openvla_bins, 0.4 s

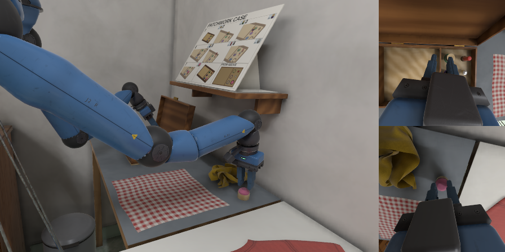R 192 194 785, 5 93 37, 75 21 -63, 25. L -168 7 1164, 49 78 39, 33 25 -91, 27. Base. Camera 420, 6 -97 -24

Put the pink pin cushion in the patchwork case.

126 146 131 128 128 128 148 128 128 128 128 128 128 74 128 128 128
